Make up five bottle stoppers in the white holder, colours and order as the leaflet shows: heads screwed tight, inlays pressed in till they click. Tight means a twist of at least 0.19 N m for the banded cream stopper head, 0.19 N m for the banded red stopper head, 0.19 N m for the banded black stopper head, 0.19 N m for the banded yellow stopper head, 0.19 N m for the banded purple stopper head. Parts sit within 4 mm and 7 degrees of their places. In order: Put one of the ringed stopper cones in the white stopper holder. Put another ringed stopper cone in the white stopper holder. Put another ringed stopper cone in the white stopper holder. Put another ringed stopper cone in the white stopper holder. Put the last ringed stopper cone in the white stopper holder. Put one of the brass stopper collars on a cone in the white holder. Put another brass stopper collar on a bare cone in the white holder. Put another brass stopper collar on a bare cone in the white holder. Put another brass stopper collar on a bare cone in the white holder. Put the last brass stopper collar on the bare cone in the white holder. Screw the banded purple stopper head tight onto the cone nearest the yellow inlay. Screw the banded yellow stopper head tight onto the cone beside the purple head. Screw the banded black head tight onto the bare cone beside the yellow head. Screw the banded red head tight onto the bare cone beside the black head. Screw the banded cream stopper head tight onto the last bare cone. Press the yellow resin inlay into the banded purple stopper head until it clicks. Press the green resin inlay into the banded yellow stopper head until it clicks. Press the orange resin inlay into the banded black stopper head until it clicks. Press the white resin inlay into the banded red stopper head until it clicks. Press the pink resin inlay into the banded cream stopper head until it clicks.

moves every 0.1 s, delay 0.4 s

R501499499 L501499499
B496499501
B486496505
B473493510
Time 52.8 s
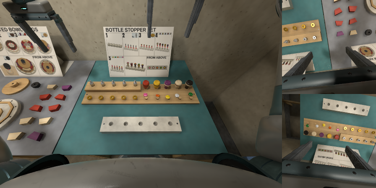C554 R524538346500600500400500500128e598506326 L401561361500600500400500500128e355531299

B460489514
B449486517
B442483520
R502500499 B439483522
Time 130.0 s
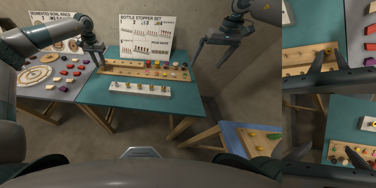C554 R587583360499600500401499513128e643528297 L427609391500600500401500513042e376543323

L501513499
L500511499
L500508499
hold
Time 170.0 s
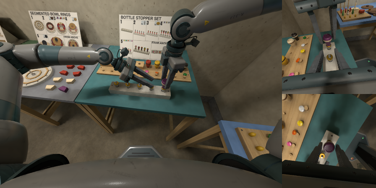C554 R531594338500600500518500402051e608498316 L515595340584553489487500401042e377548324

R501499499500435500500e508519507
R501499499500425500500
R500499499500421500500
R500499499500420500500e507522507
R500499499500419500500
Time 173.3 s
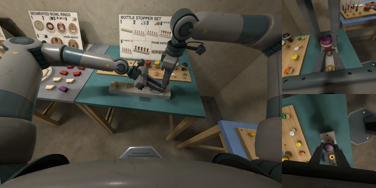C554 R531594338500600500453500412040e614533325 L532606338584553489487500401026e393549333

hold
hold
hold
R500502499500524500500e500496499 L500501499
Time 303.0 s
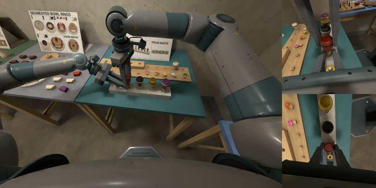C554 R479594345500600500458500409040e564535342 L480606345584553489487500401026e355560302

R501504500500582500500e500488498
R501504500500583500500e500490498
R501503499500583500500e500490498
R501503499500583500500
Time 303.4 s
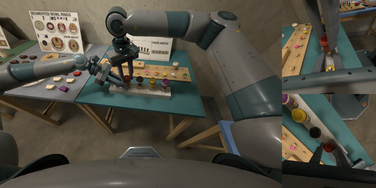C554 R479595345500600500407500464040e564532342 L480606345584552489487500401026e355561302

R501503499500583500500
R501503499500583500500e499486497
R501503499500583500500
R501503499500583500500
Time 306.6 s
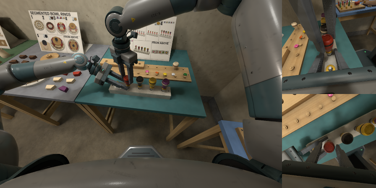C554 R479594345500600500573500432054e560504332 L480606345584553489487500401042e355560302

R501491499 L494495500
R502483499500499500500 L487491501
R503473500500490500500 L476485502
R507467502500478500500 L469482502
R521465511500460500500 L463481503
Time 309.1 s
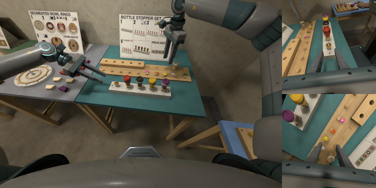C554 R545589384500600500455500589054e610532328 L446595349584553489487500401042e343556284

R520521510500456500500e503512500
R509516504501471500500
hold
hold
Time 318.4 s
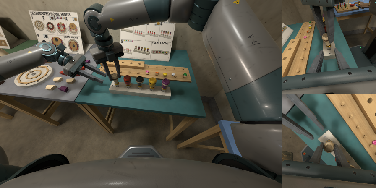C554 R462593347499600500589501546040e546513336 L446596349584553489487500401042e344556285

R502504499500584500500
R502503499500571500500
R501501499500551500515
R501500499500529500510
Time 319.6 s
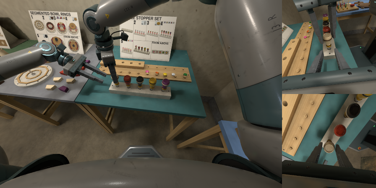C554 R462593347499600500528500404050e541497327 L446596349584553489487500401042e344556285

R501499499500432500500
R501499499500423500500
R501499499500419500500
R501499499500418500500
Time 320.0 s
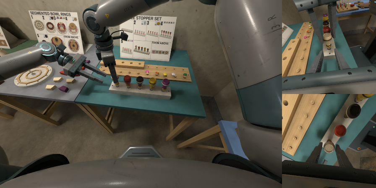C554 R462593347500600500533500406050e541497328 L446596349584553489487500401042e344556285

R501499499500417500500
R501499499500417501500e504526511
R501499500500417501500
R501499500500417501500
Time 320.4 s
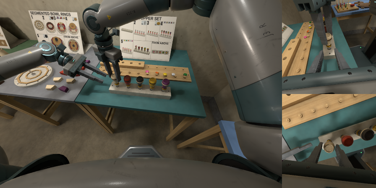C554 R462593347500600500588500453050e544505332 L446596349584553489487500401042e344556285

R502500499500417500500
R501499499500417500500
R501500499500417500500
R501499499500417500500e500517505
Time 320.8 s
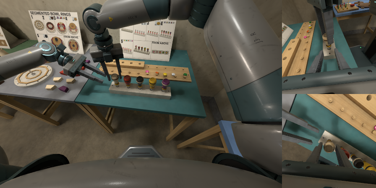C554 R462593347500600500588500547050e546514336 L446596349584553489487500401042e344556284

R501499499500417500500
R501499499500417500500
R501500499500417500500
R501499499500418500500
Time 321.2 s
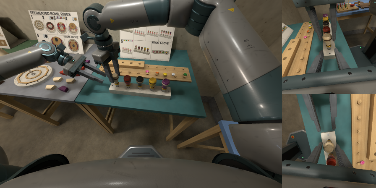C554 R462593347500600500520500598050e547520338 L446596349584553489487500401042e344556284

R501500499500419500500
R501499499500420500500
R501499499500420500500
R501499499500420500500
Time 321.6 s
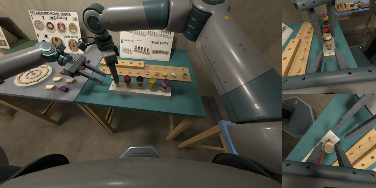C554 R462593347500600500437500578050e547525340 L446596349584553489487500401042e344556284

R501499499500421500500
R501499499500421500500
R501499499500421500500e498508501
R501499499500421500500
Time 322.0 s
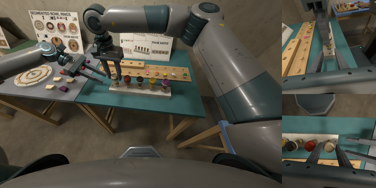C554 R462593347500600500401500515050e547529340 L446596349584553489487500401042e344556284

R500499499500433500500
R500499499500453500460
R501499499500473500460
R501499499501487500460
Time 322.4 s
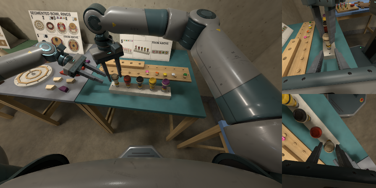C554 R462593347500600500423500436050e547532341 L446596349584553489487500401042e344556284

R501499499501495500490
R501499499501498500490
R501499499500500500490
R501499499500500500500
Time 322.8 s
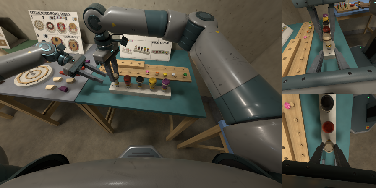C554 R462593347500600500473500404039e547534341 L446596349584553489487500401042e344556284

hold
hold
hold
hold
R501502499500523500500
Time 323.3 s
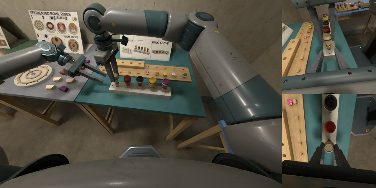C554 R462593347500600500476500403039e547534341 L446596349584553489487500401042e344556284

R501504499500546500500
R501505499500566500500
R501505499500575500500
R501505499500578500500
R501505499500579500500
R501505499500579500500
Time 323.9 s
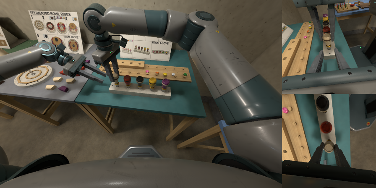C554 R462593347500600500444500417039e547533341 L446595349584553489487500401042e344556285

R501505499500580500500e500491498
R501505499500580500500
R501505499500580501500
R501505499500580501500
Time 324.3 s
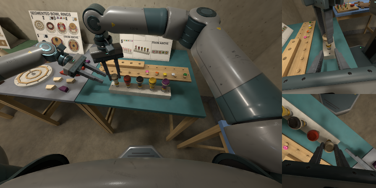C554 R462593347501600501401501484039e547530341 L446596349584553489487500401042e344556285

R501505499500581501500
R501505499500583500500
R501505499500583500500
R501505499500584500500e498486496
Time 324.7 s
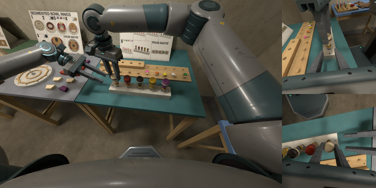C554 R462593347501600500416500554039e546527340 L446595349584553489487500401042e344556285

R501505498500584500500e498485496
R501505498500584500500e498483495
R502505498500584500500
R502504499500583500500
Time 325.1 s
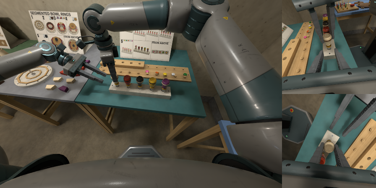C554 R462593347500600500486500599039e547523339 L446595349584553489487500401042e344556285

R501504499500583500500
R501504499500583500500
R501504499500584500500
R501504498500584500500
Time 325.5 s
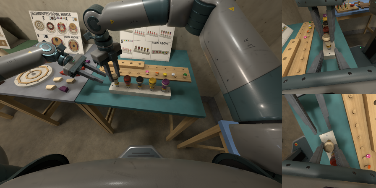C554 R462594347500600500575500566039e546516337 L446596349584553489487500401042e344556285

R501504499500584500500e491478489
R501504499500584500500e490476488
R501504499500584500500e488476487
R501503499500573500500e489479488
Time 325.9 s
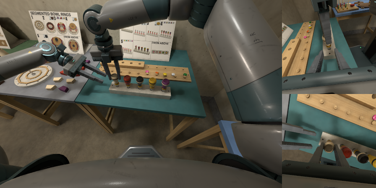C554 R462594347500600500599500485039e545510335 L446596349584553489487500401042e344556285

R501501499500552500500
R502500499500531500514
R502499499500515500511
hold
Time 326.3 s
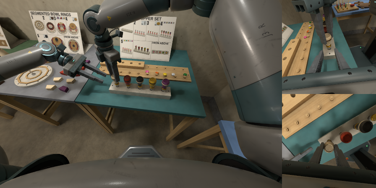C554 R462594347500600500553500415039e542502331 L446596349584553489487500401042e344556285

hold
hold
hold
hold
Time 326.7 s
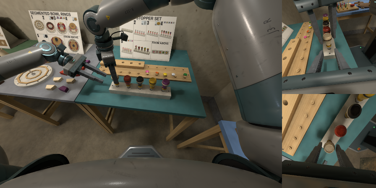C554 R462594347500600500528500404050e541499329 L446596349584553489487500401042e344556285

R501499499500476500500
R501499499500452500500
R501499499500431500500
R501499499500422500500
R501499499500419500500
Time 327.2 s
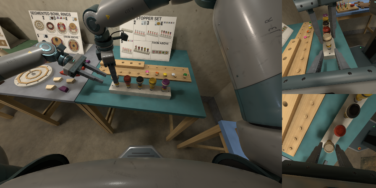C554 R462594347500600500528500404050e542499329 L446596349584553489487500401042e344556285

R500499499500418500500
R500499499500417500500
R501499499500417501500
R501499499500417500500
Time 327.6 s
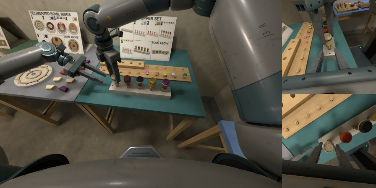C554 R462594347500600500582500443050e544507333 L446596349584553489487500401042e344556285

R502500499500417500500
R501499499500417500500
R501499499500417500500e500520506
R501499499500417500500
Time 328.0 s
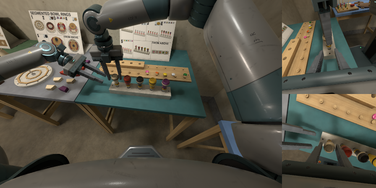C554 R462594347500600500599500516050e546513336 L446596349584553489487500401042e344556285

R501499500500417500500
R501500499500417500500
R501500499500417500500
R501499499500418500500
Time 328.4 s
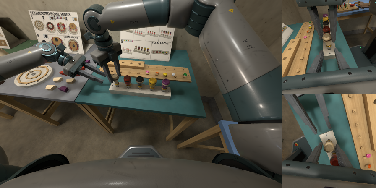C554 R462594347500600500551500586050e547519338 L446596349584553489487500401042e344556284

R501499499500419500500
R501499499500420500500
R501500499500421500500e497511502
R501499499500421500500
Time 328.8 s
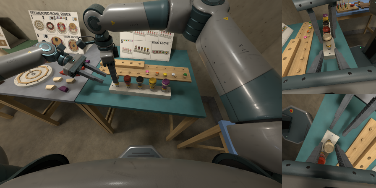C554 R462594347500600500456500590050e547526340 L446596349584553489487500401042e344556284

R501499499500421500500
R501499499500421500500
R501499499500421500500
R501499499501421500500
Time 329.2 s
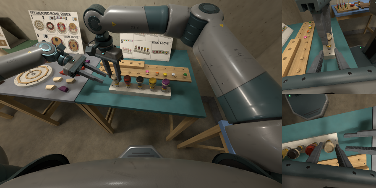C554 R462593347500600500407500536050e547529340 L446596349584553489487500401042e344556284

R501499499501421500500
R501499499500432500500
R501499499500451500500
R501499499500471500460
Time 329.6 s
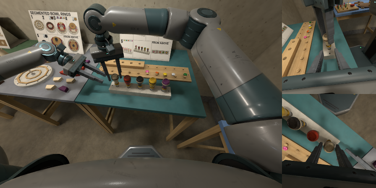C554 R462593347500600500416500446050e547533341 L446595349584553489487500401042e344556284

R501499499500486500460
R501499499500494500460
hold
hold
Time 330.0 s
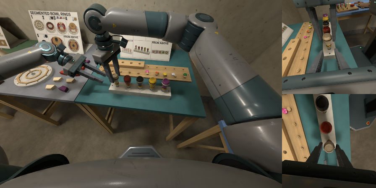C554 R462593347500600500468500405048e547535341 L446595349584553489487500401042e344556284

hold
hold
R501502499501523500500
R501504499501547500500
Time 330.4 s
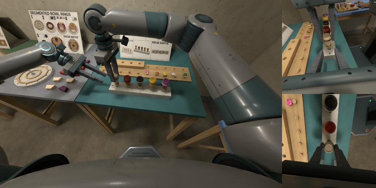C554 R462593347500600500476500403040e547535341 L446596349584553489487500401042e344556284

R501505499500566500500
R501505499500575500500
R501505499500578500500e499494499
R501505499500579500500e499493499
R501505499500579500500e499493499
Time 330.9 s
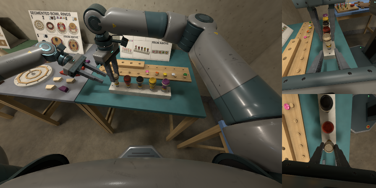C554 R462593347500600501452500412040e547534341 L446595349584553489487500401042e344556285

R501505499500580500500e500491498
R501505499500580500500
R501505499500580500500
R501505499500580500500
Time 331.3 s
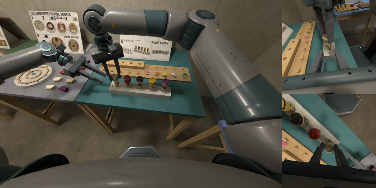C554 R462594347500600501407501464040e547532341 L446596349584553489487500401042e344556285

R501505499500580501500
R502505499500580501500
R502505499500581500500
R502505499500582500500
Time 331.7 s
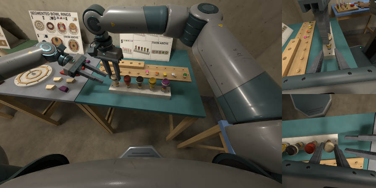C554 R462594347501600500411501545040e546528340 L446596349584553489487500401042e344556285

R501505499500583500500
R501505499500584500500e497485496
R501505499500584500500e497483495
R501505499500584500500
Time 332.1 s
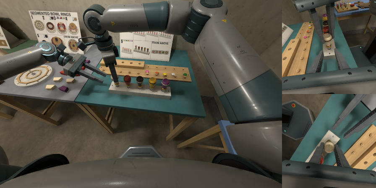C554 R462594347500600500474500597040e547525340 L446596349584553489487500401042e344556285

R502505499500584500500
R502505499500584500500
R502505499500584500500
R502505499499583500500
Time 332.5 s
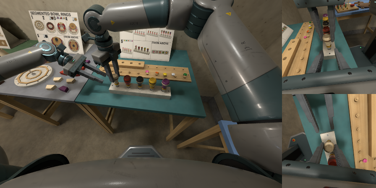C554 R462594347500600500557500582040e547520338 L446596349584553489487500401042e344556285

R501505499499583500500
R501505499499584500500
R501505499500584499500e488477488
R502504499500574499500e489478488
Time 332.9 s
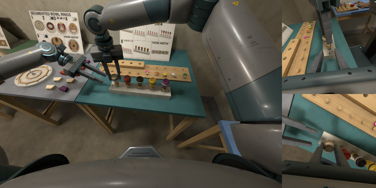C554 R462594347499600500600501497040e546512336 L446596349584553489487500401042e344556285

R502501499500555499500
R502500499500533500514
R502500499500517500510
hold
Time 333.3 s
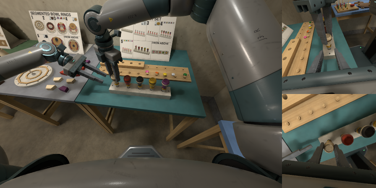C554 R462594347499600500562500422040e543505332 L446596349584553489487500401042e344556285

hold
hold
hold
hold
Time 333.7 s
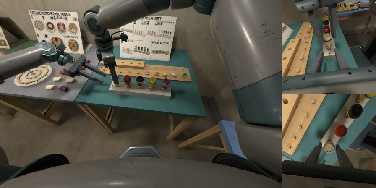C554 R462594347500600500530500405050e543502330 L446596349584553489487500401042e344556285

R501499499500476500500
R501498499500451500500
R501498499500430500500
R501498499500422500500
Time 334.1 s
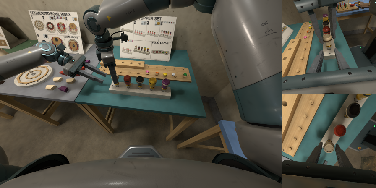C554 R462594347500600500528500404050e543502330 L446596349584553489487500401042e344556285

R501499499500419500500
R501499499500418500500
R501499499500417500500
R501499499500417500500
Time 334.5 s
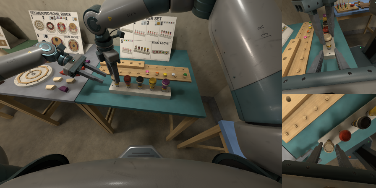C554 R462594347500600500569500427050e544505332 L446596349584553489487500401042e344556285

R501500499500417500500
R501500499500417501500
R501499499500417501500
R501499499500417500500e500518505
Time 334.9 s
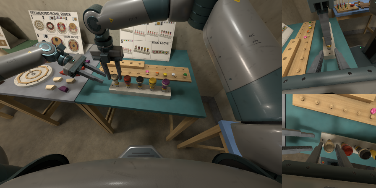C554 R462594347500600500599500516050e546515336 L446596349584553489487500401042e344556285

R501499499500417500500
R501499499500417500500
R501500499500417500500
R501499499500417500500
